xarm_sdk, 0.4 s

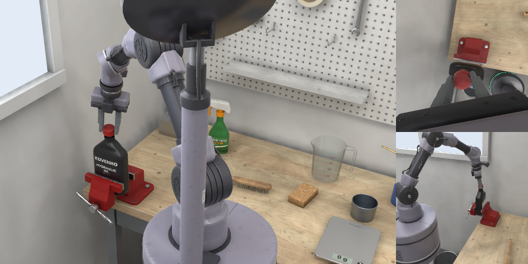R 505 -275 301, 19 -11 -98, -91 -39 -13, 38. Camera -468 996 1228, 39 -77 -51, -88 -47 3
arm.set_servo_cartesian([505.2, -275.4, 301.3, -172.5, -10.1, -68.0])
arm.set_gripper_position(294)

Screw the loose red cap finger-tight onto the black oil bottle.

arm.set_servo_cartesian([509.7, -277.5, 294.0, -179.0, -1.5, -67.3])
arm.set_gripper_position(221)
